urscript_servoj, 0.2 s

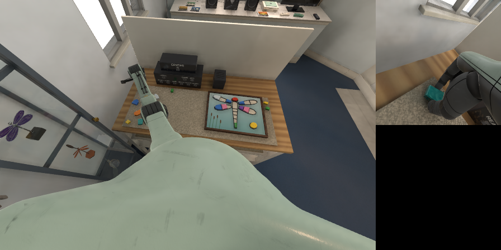R joints -33 52 40 -5 -55 9, 763 442 29, 0 0 -100, 90 43 1, 15, tips 19 33 149, 21 81 151, 8 53 89, -13 48 80. Torso joints 566. Camera 94 7 747, 47 5 -88, 12 -99 0
servoj([-0.5700, 0.9157, 0.6911, -0.0948, -0.9622, 0.1561])
rq_move(222)
set_thumb([0.019, 0.033, 0.149])
set_index([0.021, 0.081, 0.151])
set_middle([0.008, 0.053, 0.089])
set_ring([-0.013, 0.048, 0.080])
set_torso([0.566])

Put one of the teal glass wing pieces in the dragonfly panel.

servoj([-0.5699, 0.9153, 0.6892, -0.0952, -0.9624, 0.1563])
rq_move(254)
set_thumb([0.019, 0.037, 0.148])
set_index([0.021, 0.074, 0.149])
set_ring([-0.013, 0.048, 0.079])
